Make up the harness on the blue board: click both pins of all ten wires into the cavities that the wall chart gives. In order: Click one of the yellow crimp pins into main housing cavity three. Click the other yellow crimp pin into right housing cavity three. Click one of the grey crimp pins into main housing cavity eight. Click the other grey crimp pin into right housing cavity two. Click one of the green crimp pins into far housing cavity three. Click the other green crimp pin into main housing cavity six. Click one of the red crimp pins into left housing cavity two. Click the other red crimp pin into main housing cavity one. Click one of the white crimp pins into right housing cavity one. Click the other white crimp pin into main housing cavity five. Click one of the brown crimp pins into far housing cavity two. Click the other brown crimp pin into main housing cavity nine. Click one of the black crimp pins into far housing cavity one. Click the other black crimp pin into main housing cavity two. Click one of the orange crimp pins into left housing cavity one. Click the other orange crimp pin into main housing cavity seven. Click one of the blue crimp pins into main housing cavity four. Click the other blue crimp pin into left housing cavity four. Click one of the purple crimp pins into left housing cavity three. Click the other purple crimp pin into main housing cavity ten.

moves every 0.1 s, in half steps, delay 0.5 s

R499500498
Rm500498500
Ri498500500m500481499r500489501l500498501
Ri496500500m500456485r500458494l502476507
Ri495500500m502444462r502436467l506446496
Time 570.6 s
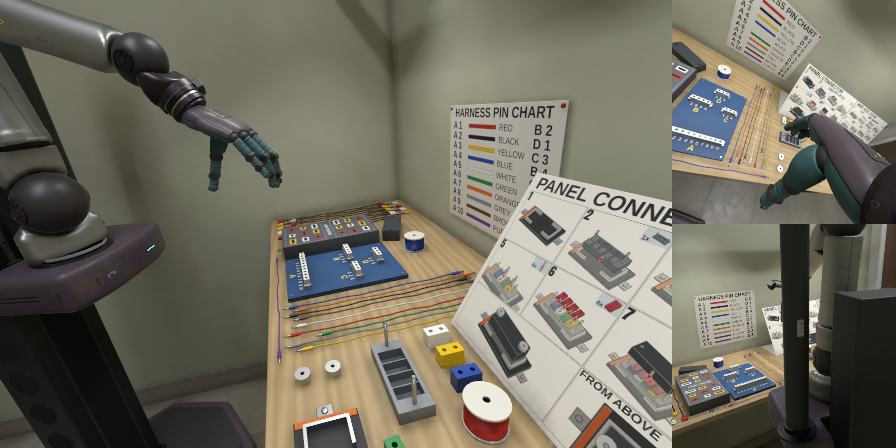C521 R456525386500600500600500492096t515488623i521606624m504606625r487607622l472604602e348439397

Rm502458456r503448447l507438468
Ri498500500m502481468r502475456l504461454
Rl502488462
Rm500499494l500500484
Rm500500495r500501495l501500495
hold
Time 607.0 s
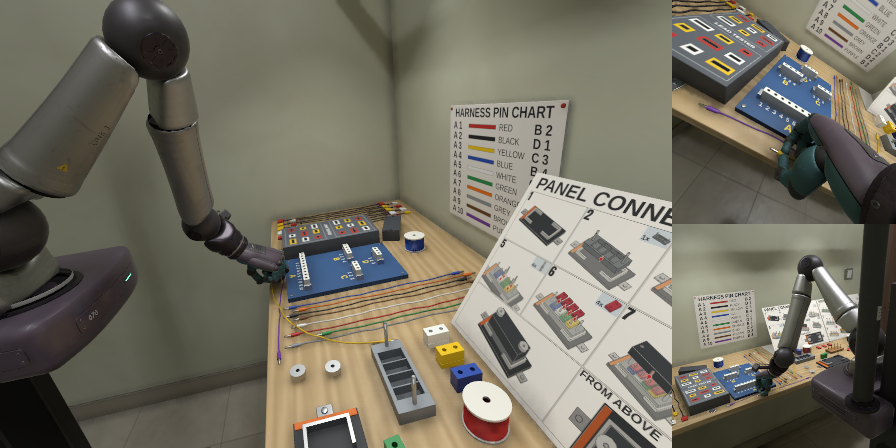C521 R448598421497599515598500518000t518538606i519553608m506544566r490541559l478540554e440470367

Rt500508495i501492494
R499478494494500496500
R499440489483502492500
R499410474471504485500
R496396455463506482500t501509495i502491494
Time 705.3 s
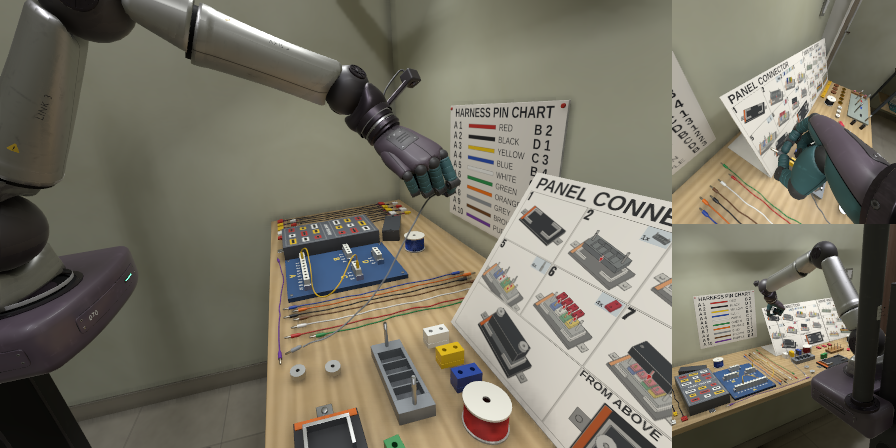C521 R542539375539591516538500408000t518538606i519554608m506545563r489543555l478542550e433461359

Rt501509495i502491494
Rt501507496i502492495
hold
hold
hold
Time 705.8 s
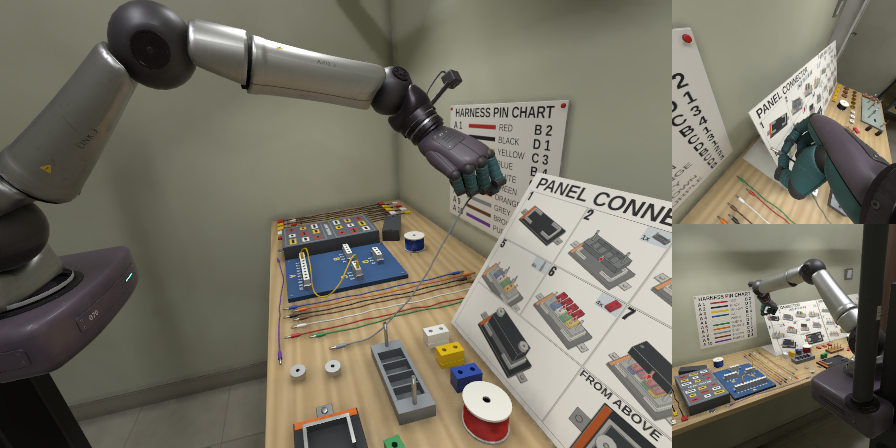C521 R559541377539591516538500408000t518538606i519554608m506545563r489543555l478542550e445475362

hold
hold
hold
hold
hold
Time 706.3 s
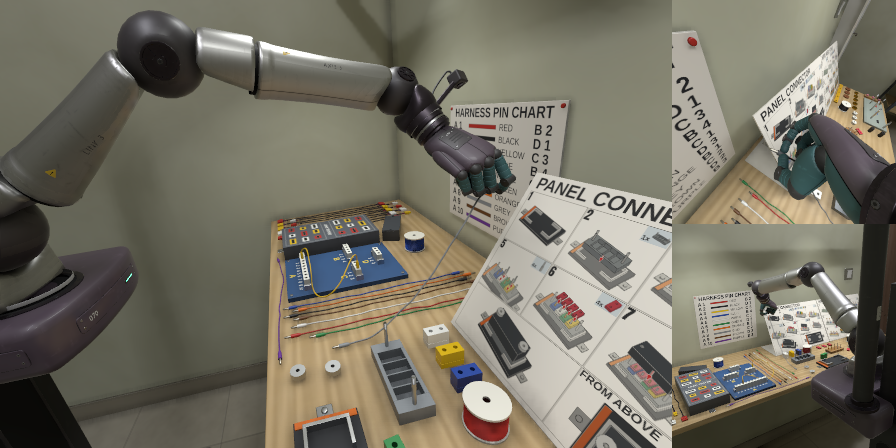C521 R561541377539591516538500408000t518538606i521554608m506545562r489543555l478542550e446477362

hold
hold
hold
hold
hold
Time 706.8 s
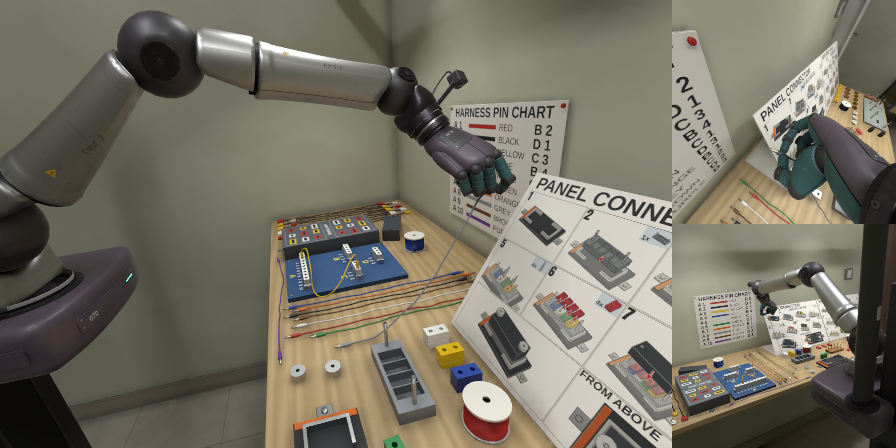C521 R561541377539591516538500408000t518538606i521554608m506545562r489543555l478542550e446477362

hold
hold
hold
hold
hold
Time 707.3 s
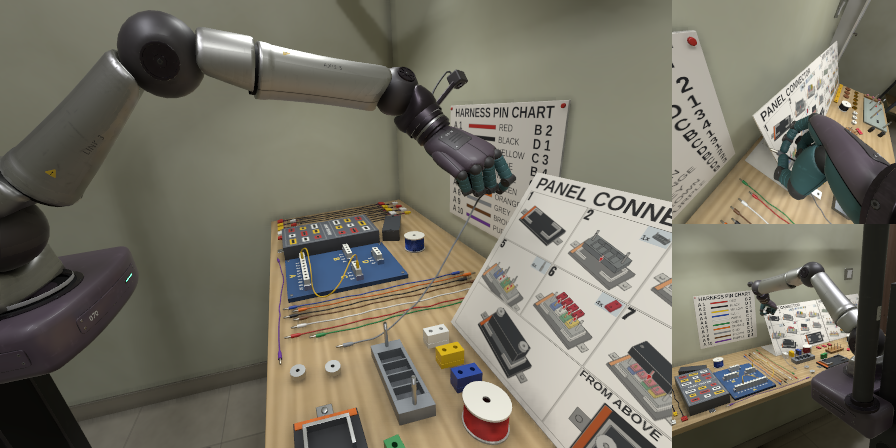C521 R561541377539591516538500408000t518538606i521554608m506545562r489543555l478542550e446477362

hold
hold
hold
hold
hold
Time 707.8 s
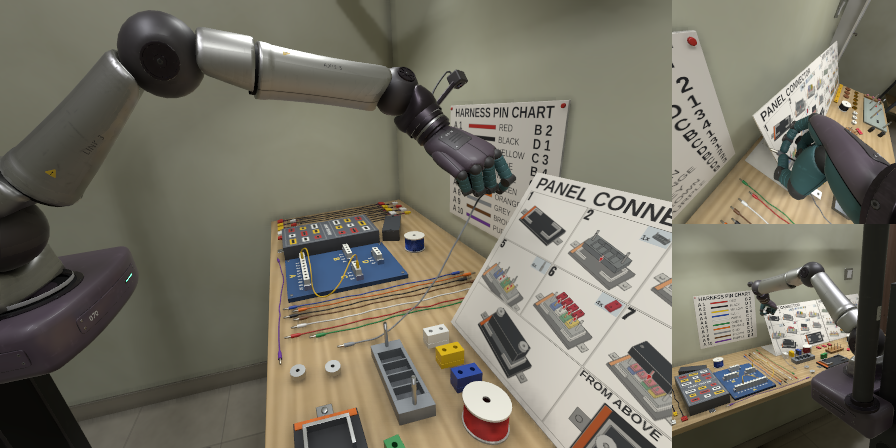C521 R561541377539591516538500408000t518538606i521554608m506545562r489543555l478542550e446477362

hold
hold
hold
hold
hold
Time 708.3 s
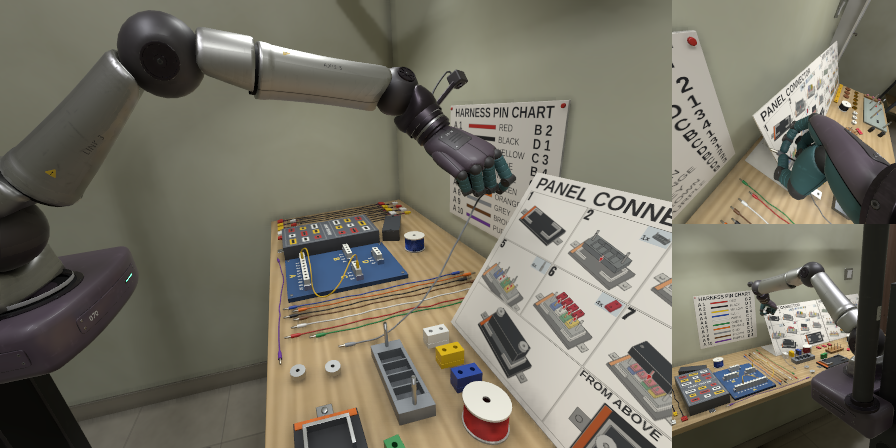C521 R561541377539591516538500408000t518538606i521554608m506545562r489543555l478542550e446477362

hold
hold
hold
Rt502508496m500500501
hold
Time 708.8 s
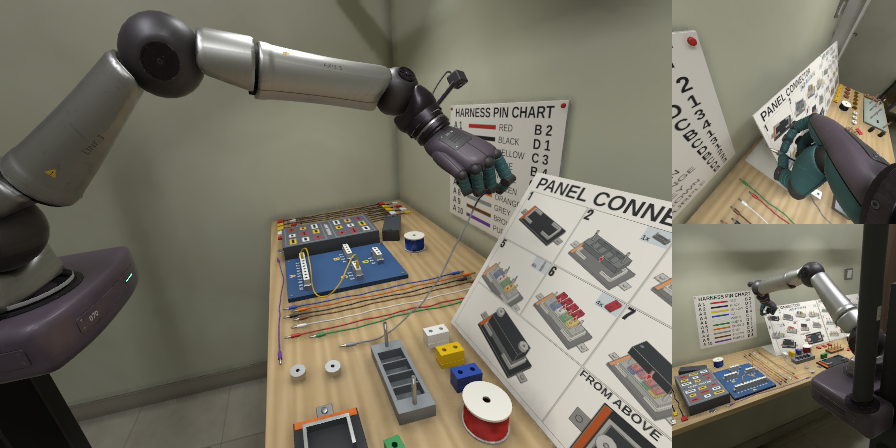C521 R561541377539591516538500408000t518538606i521554608m506545562r489543555l478542550e446477362

hold
hold
hold
hold
R494500501500498500500
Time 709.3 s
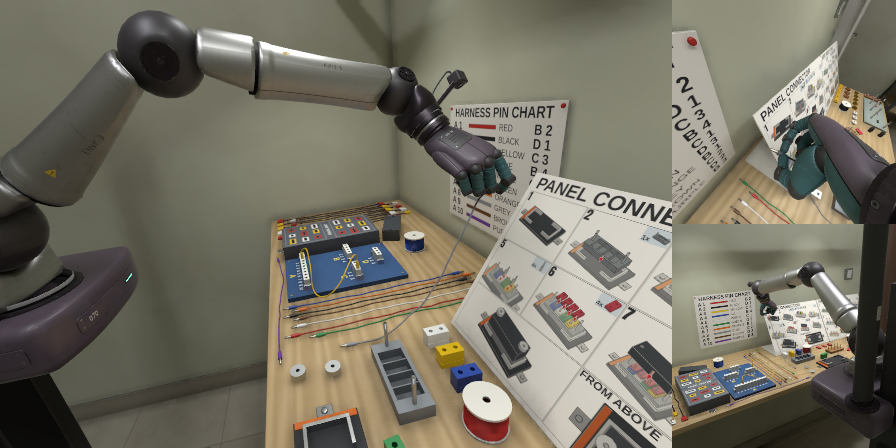C521 R561541377539591516538500408000t518538606i521554608m506545562r489543555l478542550e446477362

R476506516493488499500
R456514530486478498500
R444520540477470498500
R440522542472466498500
R442522541469464499500
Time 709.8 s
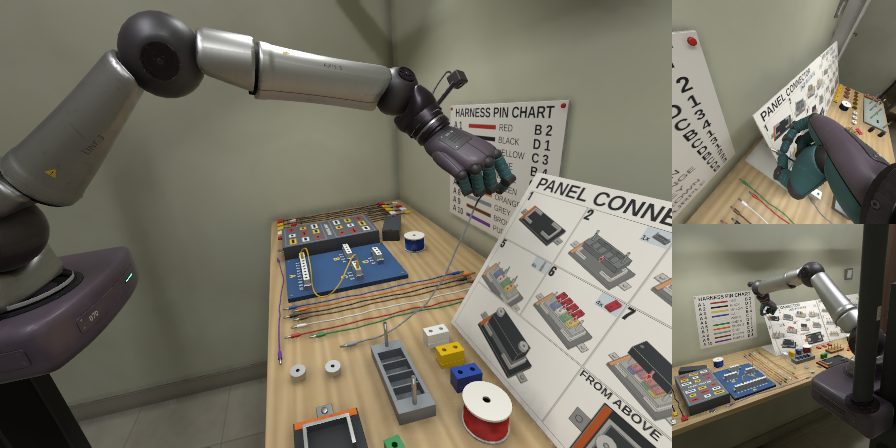C521 R561541377539591516538500408000t519538606i521554608m506545563r489543555l478542550e446477362

R444520540467464500500
R443520538465466501500
R443520538463468502500
R443520538462468505500
R444520540462470505500
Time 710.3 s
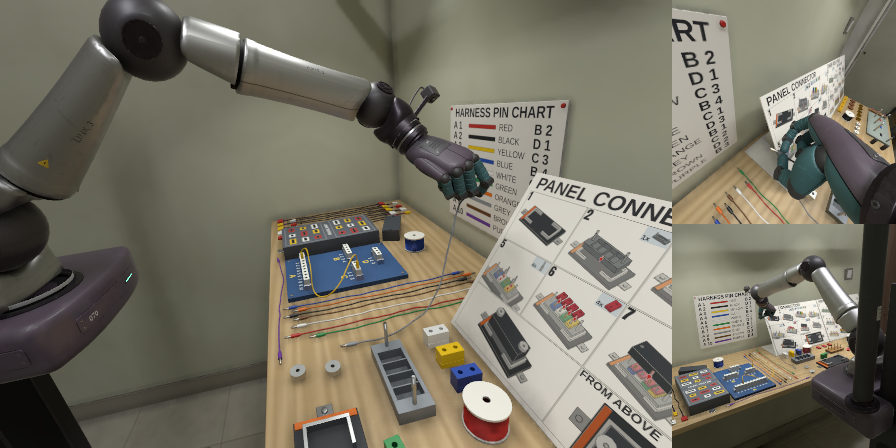C521 R554544382538591513549492413000t519538606i521554608m506545563r489543555l478542550e441470364

R444520540461472507500
R444520540460472508500e487496528
R443520538459474511500
R444520536459476513500
R442522536459478513500
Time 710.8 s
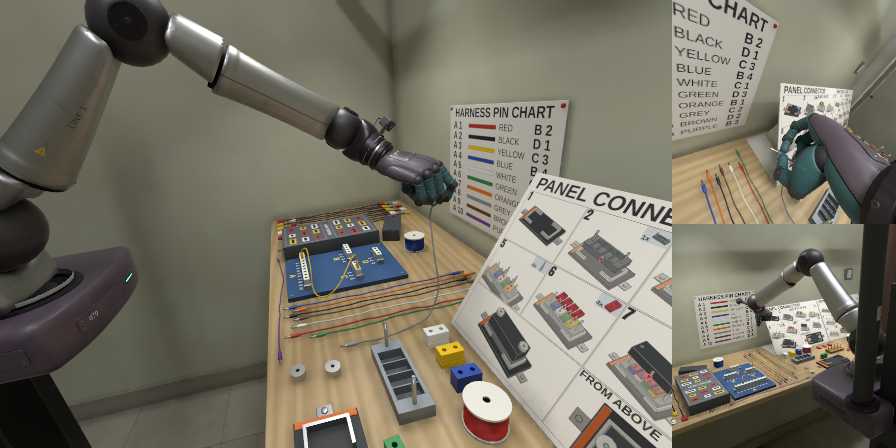C521 R541549391536593497570471435000t519537606i521554608m506545563r489543555l478542550e434465371

R444522536460478514500
R444522536459478515500
R446520535459480517500
R444522536458480520500
R446522535459482522500
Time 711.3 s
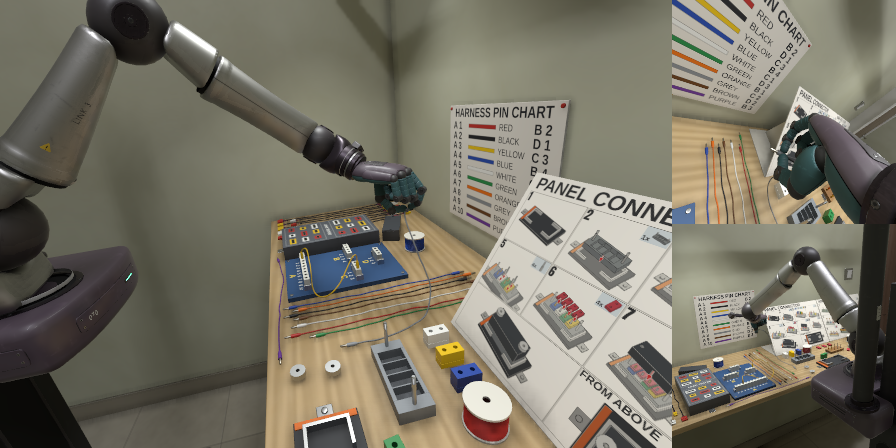C521 R530553398533592477583461460000t519537606i521554608m506545563r489543555l478542550e431464377

R446524535459482522500
R448524531460484523500
R452530529460484523500
R457538527461486525500
R466546523462486527500
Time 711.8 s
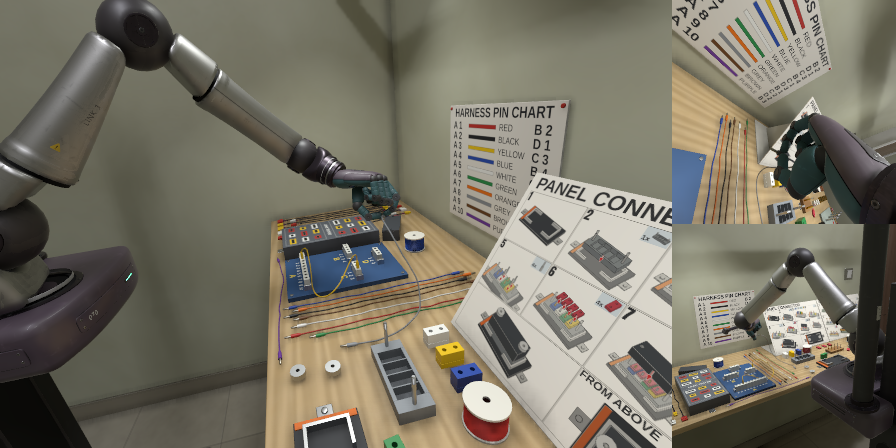C521 R518558405528585456591462485000t519537606i521554608m506545563r489543555l478542550e428465384

R473554517463486529500
R481560511465488528500e525554530
R487566506468488526500e529560528
R493572503477492517500e528560527
R494572501
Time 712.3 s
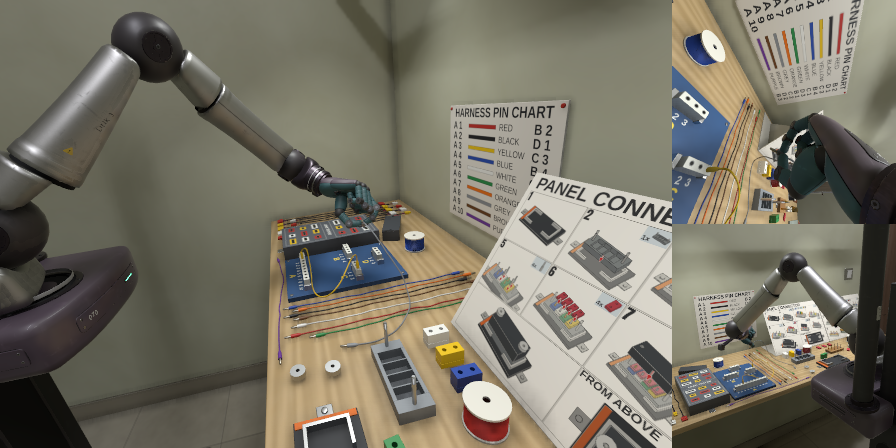C521 R508563411521573435597477506000t519537606i521554608m506545563r489543555l478542550e428469391

R494554501
hold
hold
hold
hold
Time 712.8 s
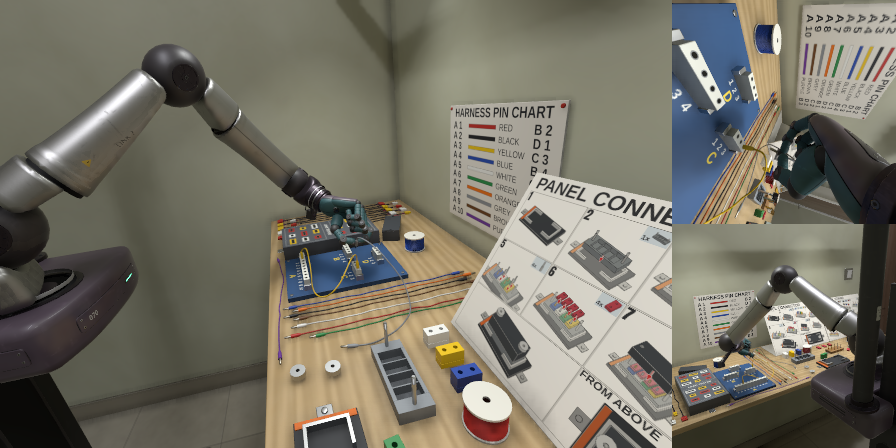C521 R504576414515559420598498518000t519537606i521554608m506545563r489543555l478542550e433480398

hold
hold
Rt503508495
hold
hold
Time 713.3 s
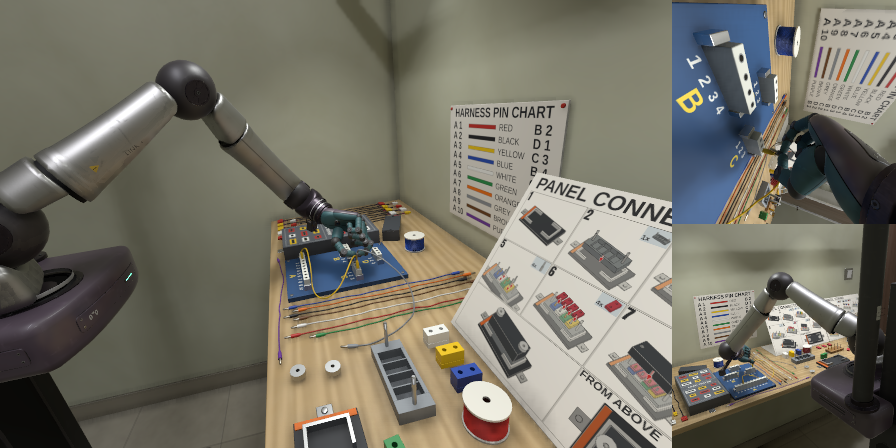C521 R503583414515557420598500518000t519537606i521554608m506545563r489543555l478542550e434484400

hold
hold
hold
hold
hold
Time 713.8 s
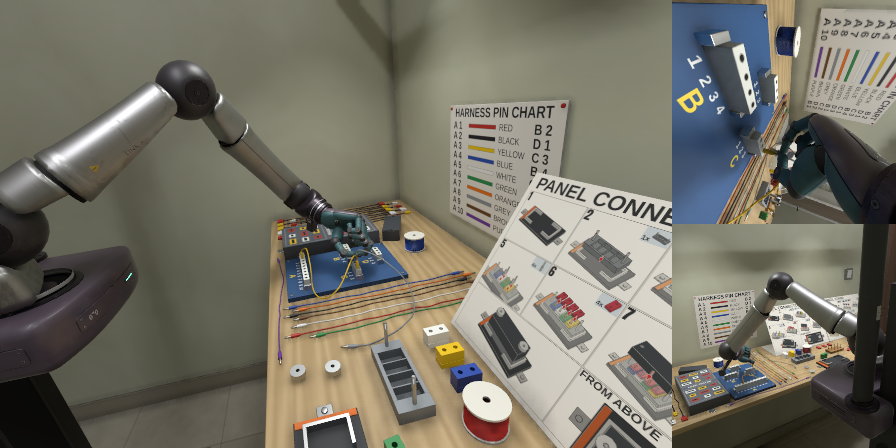C521 R503583414515557420598500518000t519537606i521554608m506545563r489543555l478542550e434484400

R473464499495500498500
R445432502490500498500
R414414501483500497500
R395420494480500496500t502509495
R383438491479500497500t502511494i500490494e446452508
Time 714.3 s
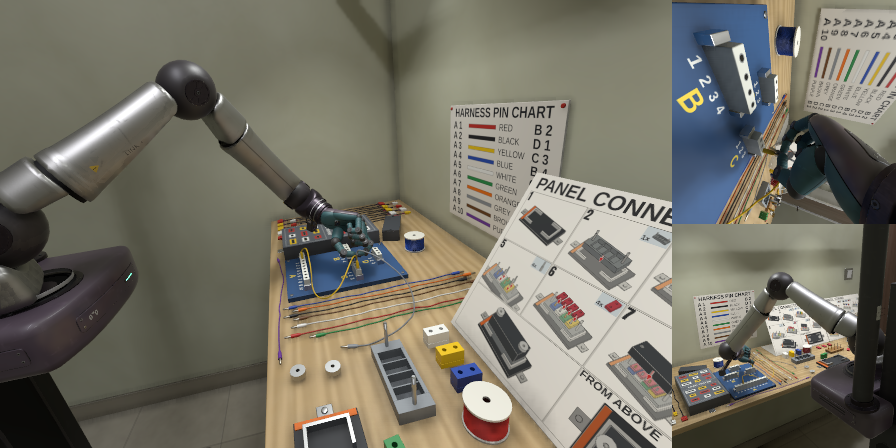C521 R503583414515557420598500518000t520537606i521554608m506545563r489543555l478542550e434484400

R381460488479502497500t502513492i501488492e453468513
R400512490479502497500t502515491i501487491e475510532
R428562492480502496500t502517490i503486491e495550551
R458590496t502518488i503485489
R479586497t502514491i503488492m500500499
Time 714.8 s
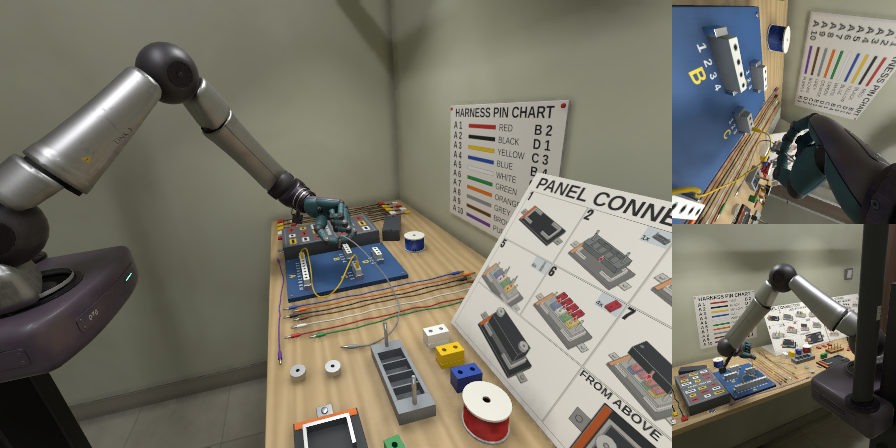C521 R492571414516551416598500519000t520537606i521554608m506545563r489543555l478542550e427475400

R489556496t501509494i501492495
Rt501508495i501493496
R497508499500500500500
R499502498
hold
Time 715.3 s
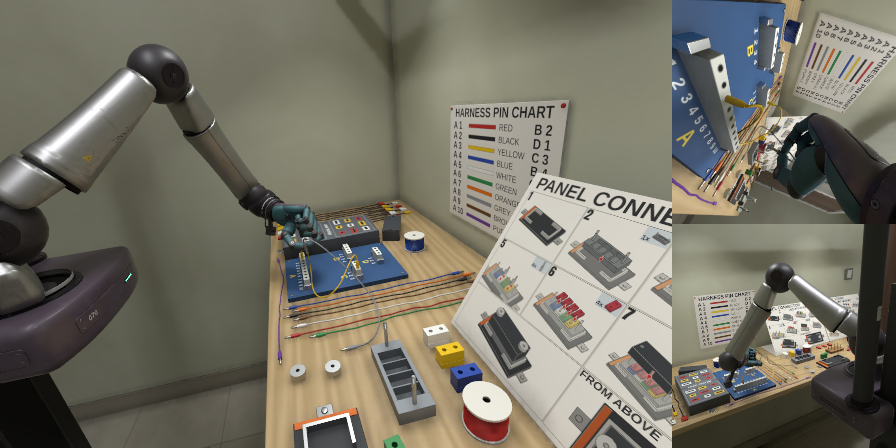C521 R474574412517539409598500519000t520538606i519554608m506545563r489543555l478542550e422477407

hold
R499496498512500503500
R499496498522500505500
R499494498531500505500
R497496499534500506500
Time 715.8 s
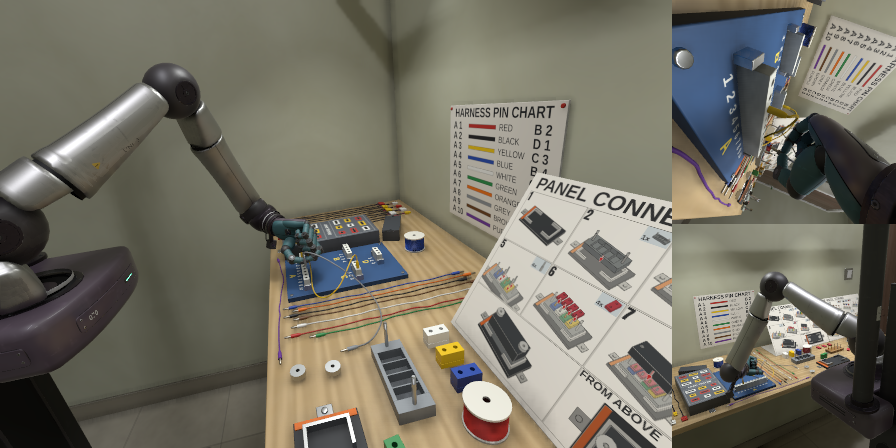C521 R472582412517538409598500518000t520537606i519554608m507545562r489543555l478542550e423483410

hold
R497498499514500502500
hold
hold
hold
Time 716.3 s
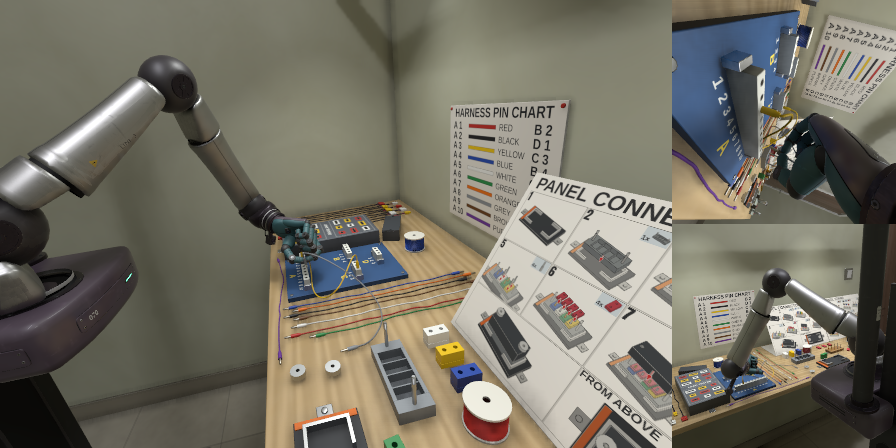C521 R473582412516546413598500518000t520537606i519554608m507545562r489543555l478542550e423479407

R496508495
R493518494
R494522496
R495520498
R495512503
R493508503t500508495m500500501
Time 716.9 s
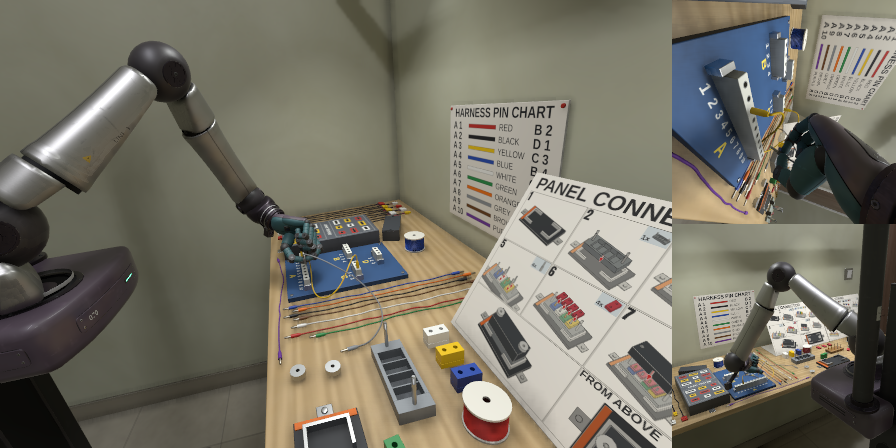C521 R472582413515556419598500518000t520537606i519554608m507545562r489543555l478542550e423475403

R492504506t500509494
R492504506t500511493i502491494
R492504506t501513492i502489493
Rt502514491i503487491
Rt502513492i502487492
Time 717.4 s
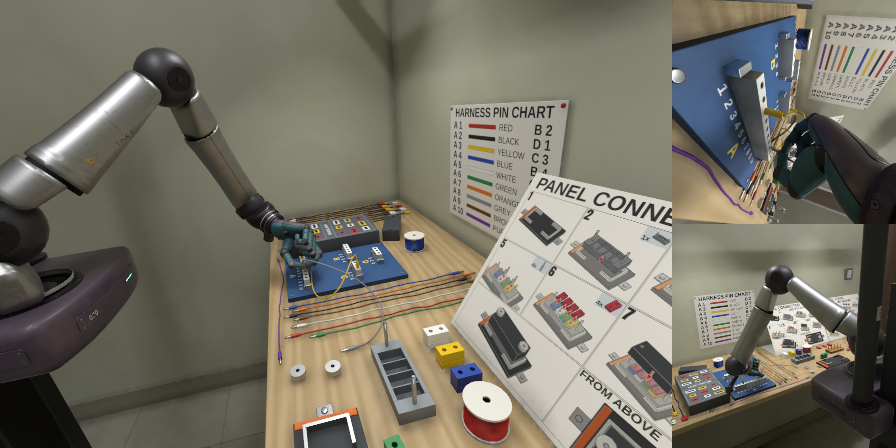C521 R472586413515556418598500518000t520537606i519554608m507545562r489543555l478542550e424478405

Rt502514491i502486491
Rt503515490i503485490
Rt503517489i504483489
R499500503i504484489e507504497
R499500507
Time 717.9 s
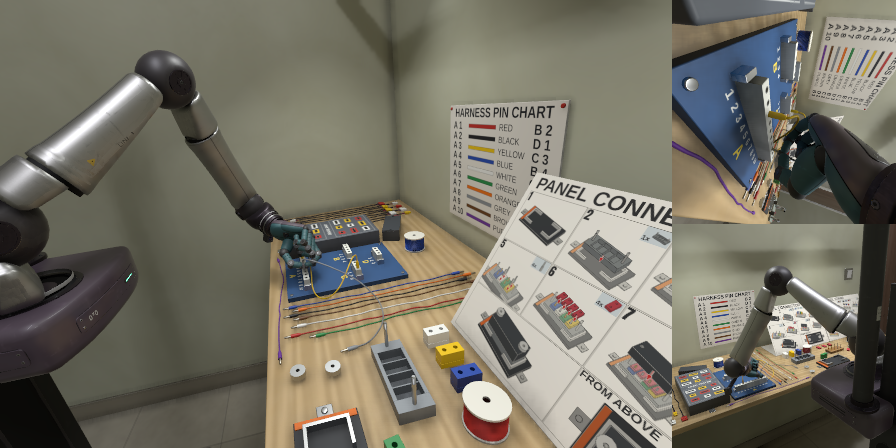C521 R471586414515556418598500518000t518538606i520554608m507545563r489543555l478542550e424478406

R501502511
R498504510
R496504511
R495506509
R493506508
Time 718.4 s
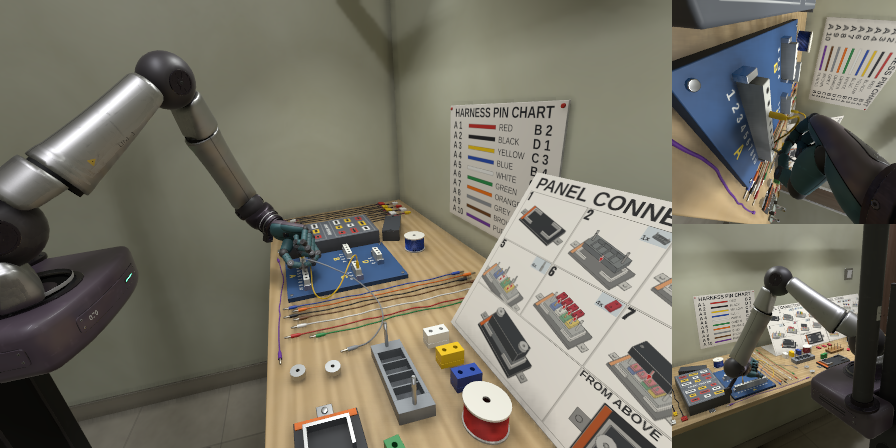C521 R471586414515556418598500518000t518538606i519554608m507545563r489543555l478542550e424478406

R493504503
R492504502
R492506497
R493506494i504482487
R495506494
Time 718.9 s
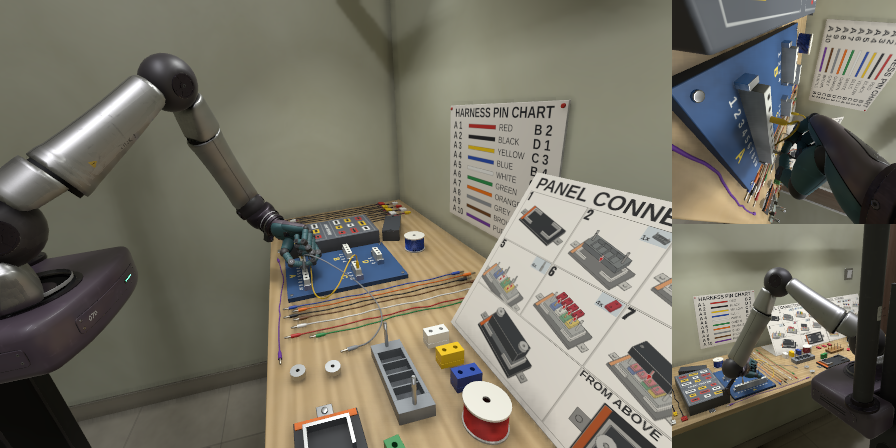C521 R471587415515556418598500518000t517538606i519554609m507545563r489543555l478542550e424480406

R497506493
R500506496
hold
R497504499t502517489i504481487
hold
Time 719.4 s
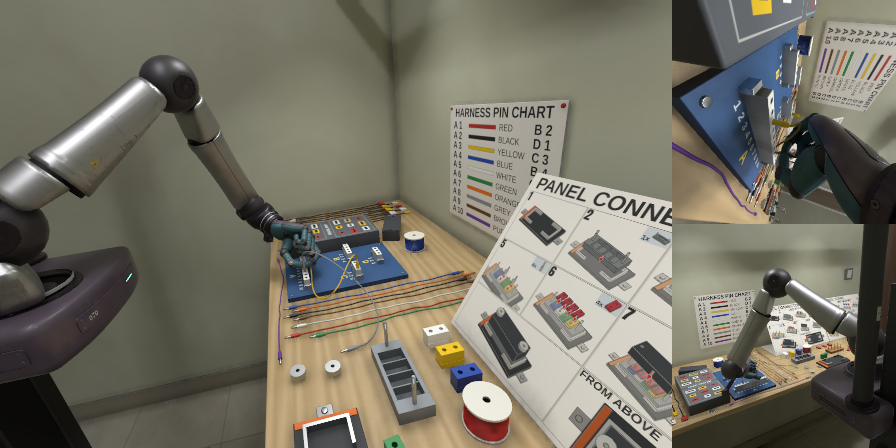C521 R470587416516556419598499518000t518539606i519555609m507545563r489543555l478542550e424480407

hold
R495498498t503516490i504483488m500500501r500500501l500499501
R496496497t501508495i502492493m500499505r500500503
R497486495503500501500t500498499i500502497m500499509r501498508l501497505
R503478492507500501500t500494501i499506499m500499506r500498506l501498508
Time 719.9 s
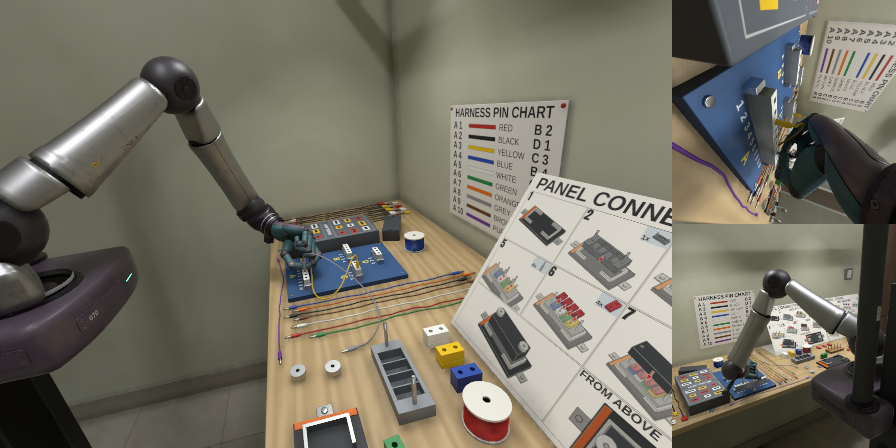C521 R471588416515556419598500518000t518539606i519555609m507545563r489543555l478542550e425481407

R506470490512500501500t500493501i499506500r500499504
R508472489512500503500t500495501i499505501m500500502r500500502
R506480490i500501500r500500502
R502488495t500500499m500500502r500500502
Rt500501500m500500502
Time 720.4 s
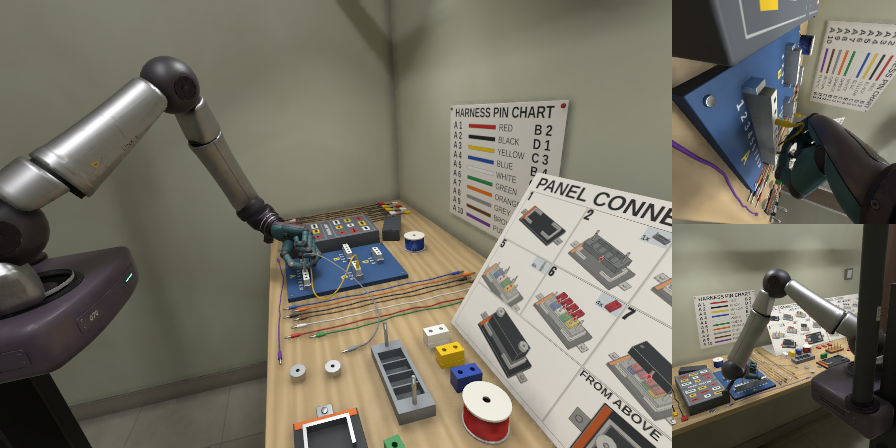C521 R470588416515556419598500518000t518539606i519555609m507544566r490543557l478541551e424480407

Rt500505500i501495500m500500502r500499502
hold
R499500498i500495500
Ri500495500
Ri500495500
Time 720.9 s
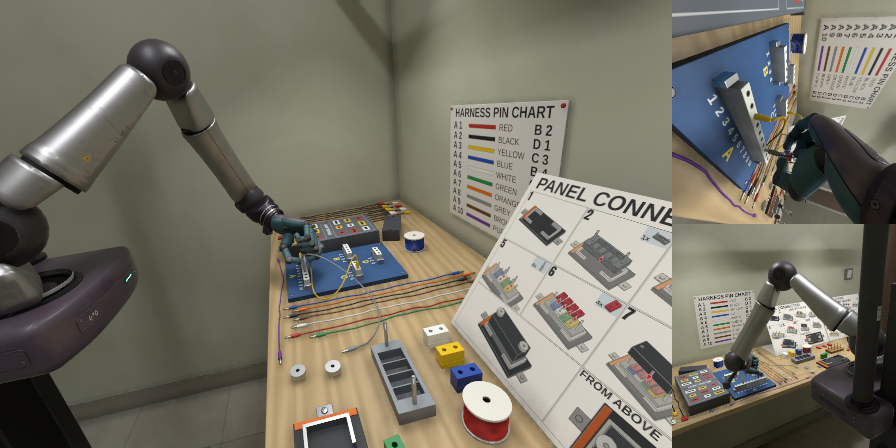C521 R472584415514561422598500518005t518533607i518561608m507543572r490541564l478539559e424474402

Rt500502500i501495500
Ri501495499
Rt500504500i501495499
R499502498t500505499i501495498
R498506496i500499499
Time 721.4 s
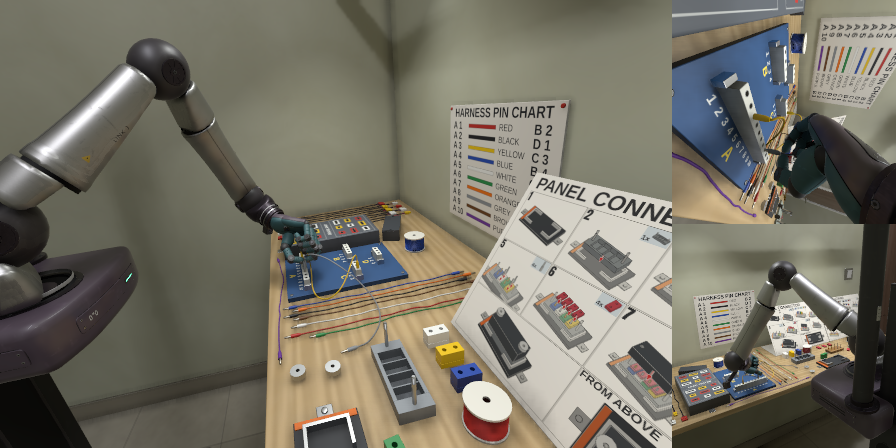C521 R472584415514561422598500518000t518537607i519555608m507543574r490540566l478539559e424474402

R496512497t501505497i501494496m500500499r500500499
R494518496t501505496m500500498r500500498l501500499
R492522497t501504497m500500497r500500497l501500498
R492524497
R492524497t502506498i501493496m500500498r500501498l500500498
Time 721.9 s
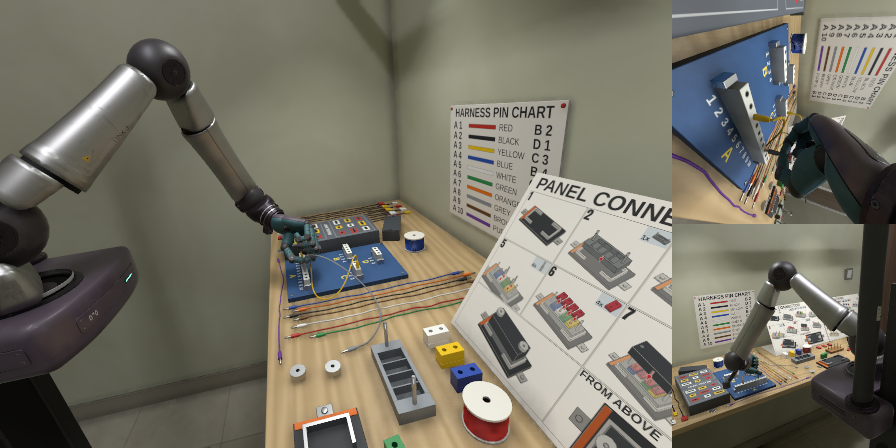C521 R472584415514561422598500518000t517539607i519551609m507543574r490540566l478539559e424474402

R491520495r500501498
hold
Rt504507498i500491494m500500498l500501499
R493512499
R496512500t504508497i501489493r500500499
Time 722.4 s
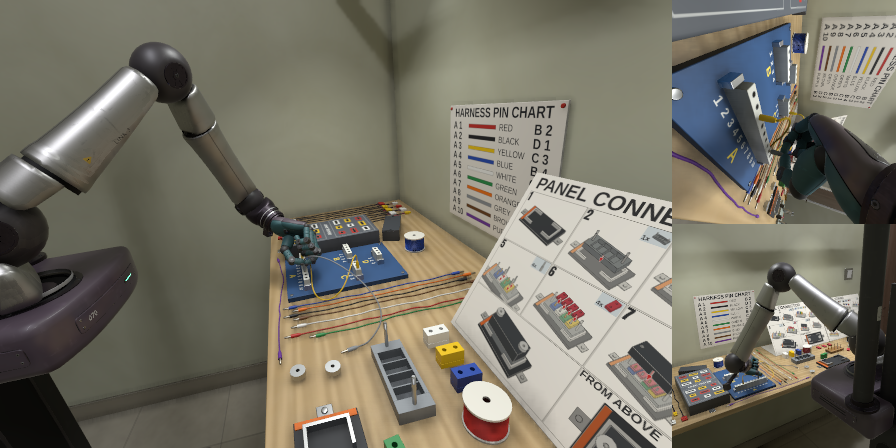C521 R471585415514562423598500518000t515539605i520552608m507543572r490540564l479539558e424476403

R499510498
R501510497
R503510496t505509496i503488492m500500499r500501498l500500499
hold
Rt506511496i503487492m500501498l500500498
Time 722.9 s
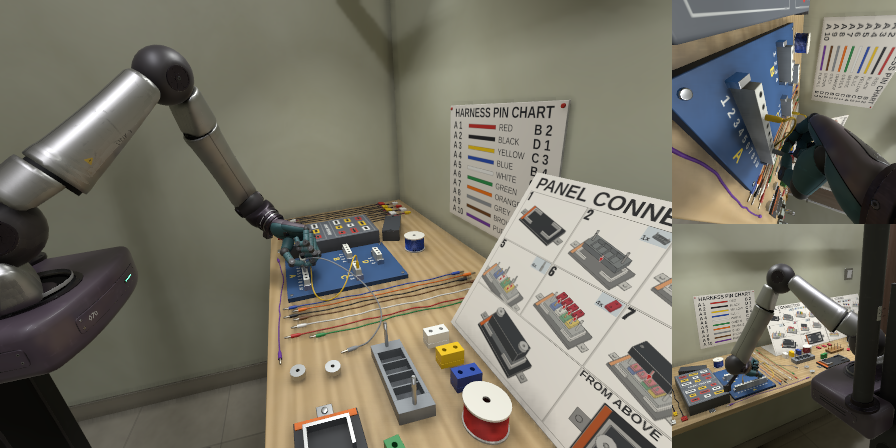C521 R471587415515562423598499518000t514540604i519553608m507544569r490541562l478540556e424477404

hold
Rt506512495i503487491r500500499
hold
Rt506513494i503486490m500500499
hold
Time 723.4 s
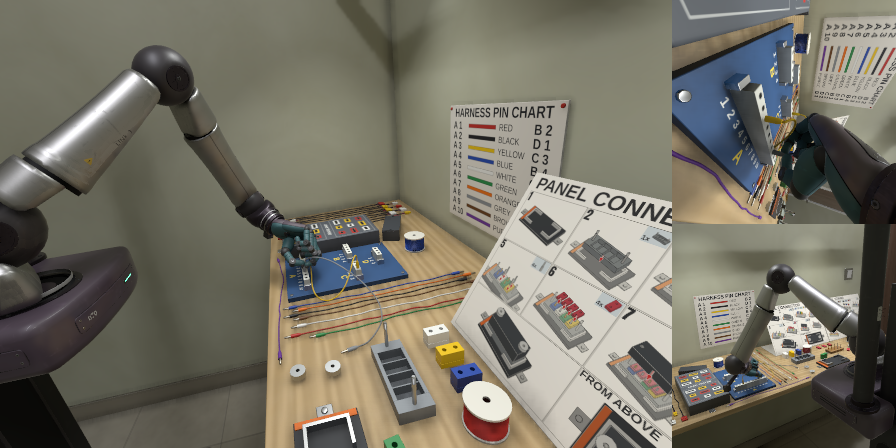C521 R471587415514562423598500518000t513540604i519552608m507544568r490541560l478540555e425477404

R498504496
R498494496t506514494i503485489m500500499r500501499l501501499
R497488499t506512495i503487491r500500499
R496486502t505504499i501496496m500499503r500500502l501500502
R494482512t503494502i499507499m499499506r500499504l501498504
R492474521t503491502i499511500m499500504l500498506
R493454532t501491501i498511500m500500502l500499504e490484494
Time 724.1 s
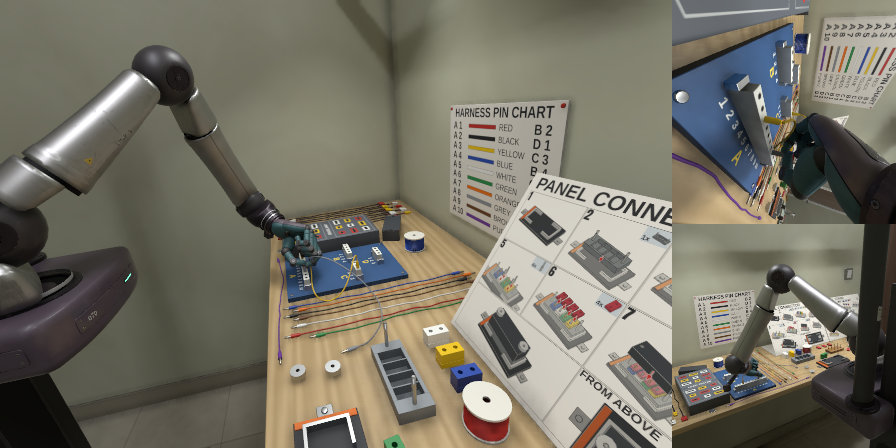C521 R472587415514562423598500518000t513541604i519551608m507545566r490542559l478540553e425477404

R491428533m500500502r500500502e483468484
R499416516499498507500t500498500i500502500m500500502l500500502e486454465
R509422487494494520500i500499500m500500502r500500502
R519444460489488534500t500501500m500500502r500500502
R526464443488484541500m500500502
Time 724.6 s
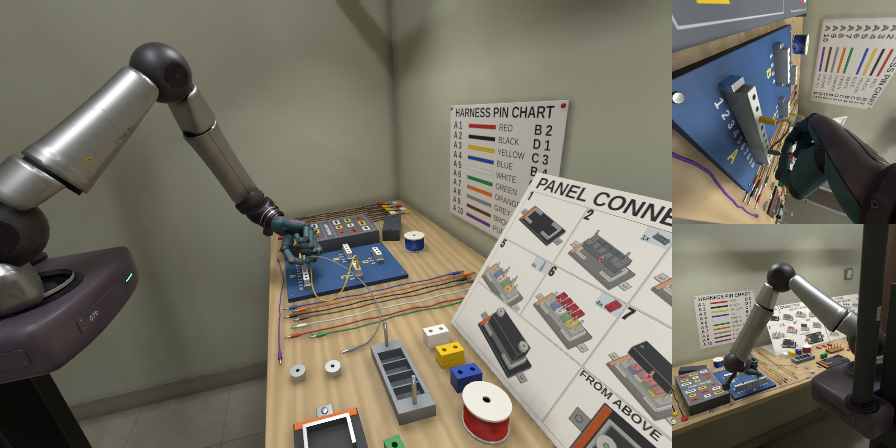C521 R471584416514561422598500518000t517537606i519556607m506544570r490541562l479539556e423475403

R527478436489482543500m500500502r500499501
R528488433492480544500r500499501
R530496433496480544500
R528500433498478543500
R528504433503478543500
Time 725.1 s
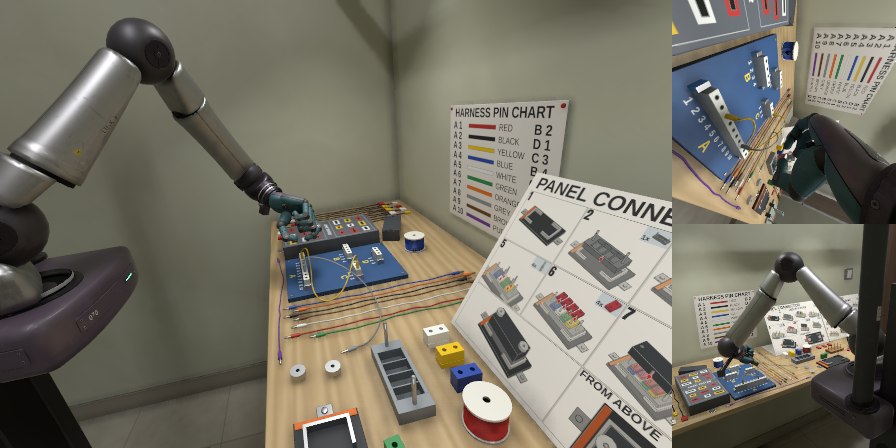C521 R472570418511560421597510521006t518532606i518562608m506543572r490541564l479539560e422467396

R526506434504476542500
R527506436506474541500e524492420
R527506436510474540500
R526506439512474539500
R526504439514474538500
